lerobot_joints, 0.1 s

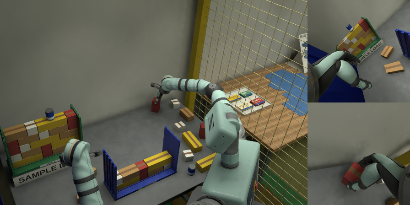R joints 88 82 -94 61 103 -63 108, 610 -587 69, 27 25 -93, 21 -96 -19, 48, tips 13 6 105, 18 66 106, 3 67 106. L joints 77 52 -11 86 110 -127 53, 598 259 277, 1 -1 -100, -91 42 -2, 63, tips 13 -2 105, 18 -77 105, 3 -77 105. Torso joints 197. Base. Camera 11 903 1188, 31 -75 -58, -91 -42 5
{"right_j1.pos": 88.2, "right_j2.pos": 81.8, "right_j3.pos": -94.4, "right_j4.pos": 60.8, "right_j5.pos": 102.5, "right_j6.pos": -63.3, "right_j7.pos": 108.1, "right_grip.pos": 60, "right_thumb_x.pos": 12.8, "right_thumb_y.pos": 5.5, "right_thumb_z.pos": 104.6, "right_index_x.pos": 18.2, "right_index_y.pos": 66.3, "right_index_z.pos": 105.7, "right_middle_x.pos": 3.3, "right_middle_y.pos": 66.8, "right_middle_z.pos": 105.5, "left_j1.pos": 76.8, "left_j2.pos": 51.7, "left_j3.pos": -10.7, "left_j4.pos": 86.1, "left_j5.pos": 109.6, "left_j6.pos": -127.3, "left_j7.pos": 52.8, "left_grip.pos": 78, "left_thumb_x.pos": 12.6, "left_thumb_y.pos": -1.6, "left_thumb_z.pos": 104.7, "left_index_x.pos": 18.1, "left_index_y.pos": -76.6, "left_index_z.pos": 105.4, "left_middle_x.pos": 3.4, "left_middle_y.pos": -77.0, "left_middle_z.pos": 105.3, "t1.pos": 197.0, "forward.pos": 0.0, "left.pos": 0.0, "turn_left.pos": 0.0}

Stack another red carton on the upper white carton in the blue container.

{"right_j1.pos": 88.0, "right_j2.pos": 81.7, "right_j3.pos": -94.4, "right_j4.pos": 60.5, "right_j5.pos": 102.8, "right_j6.pos": -63.2, "right_j7.pos": 107.9, "right_grip.pos": 39, "right_thumb_x.pos": 13.7, "right_thumb_y.pos": 26.1, "right_thumb_z.pos": 102.6, "right_index_x.pos": 17.1, "right_index_y.pos": 60.1, "right_index_z.pos": 104.6, "right_middle_x.pos": 3.3, "right_middle_y.pos": 64.7, "right_middle_z.pos": 104.6, "left_j1.pos": 76.9, "left_j2.pos": 51.6, "left_j3.pos": -10.8, "left_j4.pos": 86.0, "left_j5.pos": 109.5, "left_j6.pos": -127.3, "left_j7.pos": 52.8, "left_grip.pos": 78, "left_thumb_x.pos": 12.6, "left_thumb_y.pos": -1.6, "left_thumb_z.pos": 104.7, "left_index_x.pos": 18.1, "left_index_y.pos": -76.7, "left_index_z.pos": 105.4, "left_middle_x.pos": 3.4, "left_middle_y.pos": -77.1, "left_middle_z.pos": 105.3, "t1.pos": 196.8, "forward.pos": 0.0, "left.pos": 0.1, "turn_left.pos": 0.0}
